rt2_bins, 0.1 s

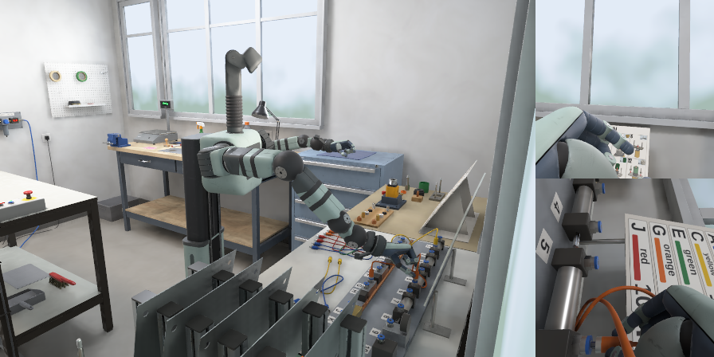R 733 -233 86, 64 -30 -71, 70 61 37, 1, tips 9 31 103, 13 50 105, 6 38 52, -8 36 47. L 446 382 320, 55 -72 -42, -82 -36 -45, 16, tips 13 -19 105, 13 -60 106, 5 -36 62, -8 -34 56. Base. Camera 671 -1313 632, -33 91 -25, 94 34 -1

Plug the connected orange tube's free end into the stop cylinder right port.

0 128 128 127 129 127 128 255 128 128 128 128 128 128 128 128 128 128 128 128 128 128 128 128 128 128 204 128 128 128 128 128 128 128 128 128 128 128 128 128 128 128
